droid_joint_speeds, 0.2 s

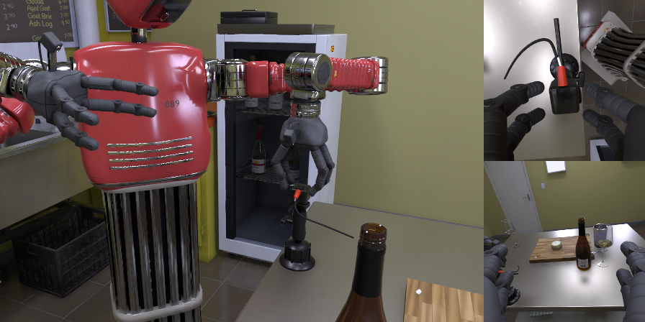R joints 45 44 -19 139 64 -62 116, 465 -93 383, 63 75 -22, 75 -66 -11, 126, tips 18 -74 147, 18 74 147, -18 74 147, -18 -74 147. L joints 96 65 -85 129 97 -96 102, 374 270 190, 0 0 -100, -79 -61 0, 46, tips 18 31 147, 18 -31 147, -18 -32 147, -18 32 147. Torso joints 505. Camera 1078 -145 505, -88 35 -31, 37 93 1

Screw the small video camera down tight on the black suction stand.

[0.00, 0.00, 0.00, 0.00, 0.00, 0.00, 0.00, 0.00, 0.000, 0.000, 0.000, 0.000, 0.000, 0.000, 0.000, 0.000, 0.000, 0.000, 0.000, 0.000, -0.02, 0.00, -0.08, 0.00, -0.07, 0.07, 0.22, 0.70, 0.000, 0.007, -0.006, 0.000, -0.006, -0.005, 0.000, -0.006, -0.005, 0.000, -0.004, -0.005, 0.000]
